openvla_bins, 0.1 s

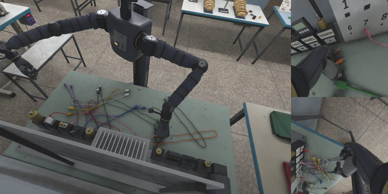R -718 -129 905, 82 56 8, -36 40 84, 10, tips 18 29 107, 18 65 108, 6 43 74, -10 41 66, -22 40 59. L 63 252 885, -31 55 77, -5 -82 57, 10, tips 17 -29 106, 18 -65 108, 6 -43 75, -10 -40 66, -22 -39 60. Base. Camera 862, 5 -57 -82

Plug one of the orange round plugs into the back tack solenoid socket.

128 128 128 128 128 128 28 128 128 128 128 128 128 128 128 128 128 128 128 128 128 128 128 128 128 128 128 128 28 128 128 128 128 128 128 128 128 128 128 128 128 128 128 128 128 128 128
